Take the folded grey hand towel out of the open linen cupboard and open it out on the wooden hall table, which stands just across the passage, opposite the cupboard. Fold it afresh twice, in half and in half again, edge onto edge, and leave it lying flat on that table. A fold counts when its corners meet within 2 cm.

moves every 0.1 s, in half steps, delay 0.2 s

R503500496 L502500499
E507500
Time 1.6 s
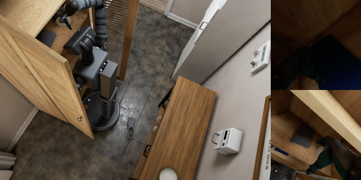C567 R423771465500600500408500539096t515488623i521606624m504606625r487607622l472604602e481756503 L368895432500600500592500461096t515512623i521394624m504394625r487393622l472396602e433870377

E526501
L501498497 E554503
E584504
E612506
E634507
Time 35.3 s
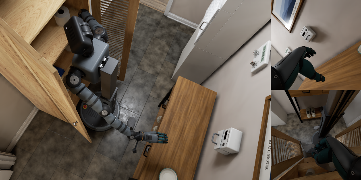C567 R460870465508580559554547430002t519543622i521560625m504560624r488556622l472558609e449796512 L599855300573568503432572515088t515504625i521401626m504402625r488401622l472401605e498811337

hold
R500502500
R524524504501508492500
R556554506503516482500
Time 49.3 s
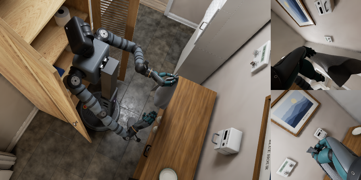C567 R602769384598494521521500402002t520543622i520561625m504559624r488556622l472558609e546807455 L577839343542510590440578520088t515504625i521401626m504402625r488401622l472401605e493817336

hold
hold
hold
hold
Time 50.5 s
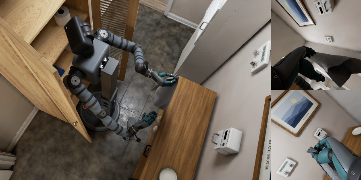C567 R602769384598494521521500402002t520543622i520561625m504559624r488556622l472558609e546807455 L577839343542510590440578520088t515504625i521401626m504402625r488401622l472401605e493817336

hold
hold
hold
hold
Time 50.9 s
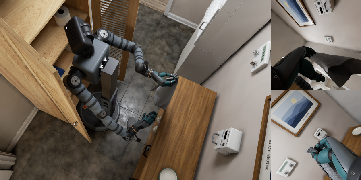C567 R602769384598494521521500402002t520543622i520561625m504559624r488556622l472558609e546807455 L577839343542510590440578520088t515504625i521401626m504402625r488401622l472401605e493817336

hold
hold
hold
hold
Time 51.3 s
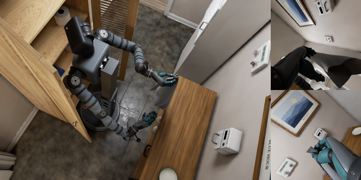C567 R602769384598494521521500402002t520543622i520561625m504559624r488556622l472558609e546807455 L577839343542510590440578520088t515504625i521401626m504402625r488401622l472401605e493817336

hold
hold
hold
hold
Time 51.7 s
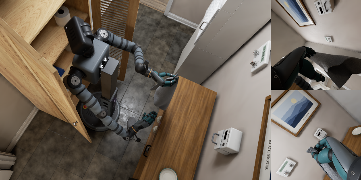C567 R602769384598494521521500402002t520543622i520561625m504559624r488556622l472558609e546807455 L577839343542510590440578520088t515504625i521401626m504402625r488401622l472401605e493817336

hold
hold
hold
hold
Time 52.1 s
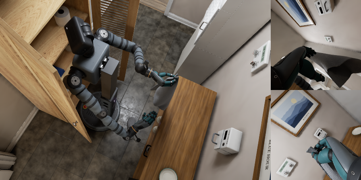C567 R602769384598494521521500402002t520543622i520561625m504559624r488556622l472558609e546807455 L577839343542510590440578520088t515504625i521401626m504402625r488401622l472401605e493817336

hold
hold
hold
hold
